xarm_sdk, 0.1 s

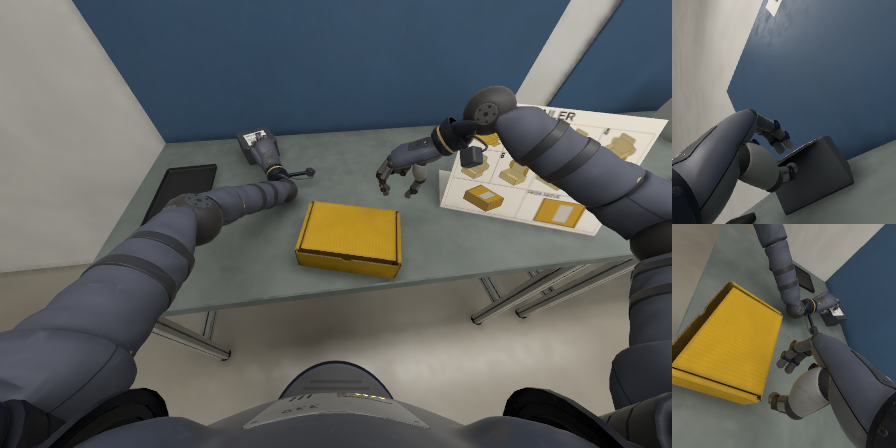R 519 -147 154, 0 0 -100, 31 95 0, 35, tips 15 22 124, 24 72 125, 6 72 125, -10 40 66, -21 39 60. L 825 252 76, 80 47 -38, -32 -19 -93, 19, tips 15 -29 124, 24 -63 125, 6 -64 125, -10 -40 67, -22 -39 60. Base. Head 0 52. Camera 126 0 522, 62 0 -78, 0 -100 0
right.set_servo_cartesian([518.7, -147.1, 154.0, 179.8, -0.2, 161.7])
right.set_gripper_position(309)
right.move_thumb(15.0, 21.9, 124.4)
right.move_index(23.5, 71.7, 125.0)
right.move_middle(6.2, 72.0, 125.1)
right.move_ring(-9.9, 40.2, 66.1)
right.move_little(-21.5, 39.0, 59.6)
left.set_servo_cartesian([824.9, 252.0, 75.6, -112.2, -0.1, -59.2])
left.set_gripper_position(170)
left.move_thumb(15.1, -29.1, 124.0)
left.move_index(23.7, -62.8, 125.4)
left.move_middle(6.2, -64.0, 124.8)
left.move_ring(-9.8, -40.2, 66.6)
left.move_little(-21.7, -39.1, 59.9)
base.move(0.0, 0.0, 0.0)
head.move(-0.1, 51.5)

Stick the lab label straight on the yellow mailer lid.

right.set_servo_cartesian([518.6, -147.0, 154.1, 179.8, -0.1, 161.7])
right.set_gripper_position(311)
right.move_thumb(15.1, 21.6, 124.3)
right.move_index(23.5, 71.5, 124.9)
right.move_middle(6.2, 72.1, 125.1)
right.move_ring(-9.9, 40.2, 66.2)
right.move_little(-21.2, 39.1, 59.7)
left.set_servo_cartesian([824.7, 252.3, 75.8, -112.2, -0.1, -59.2])
left.set_gripper_position(110)
left.move_thumb(15.1, -31.5, 124.0)
left.move_index(23.7, -57.8, 125.4)
left.move_middle(6.2, -60.9, 124.8)
left.move_ring(-9.8, -40.2, 66.7)
left.move_little(-21.5, -39.1, 60.0)
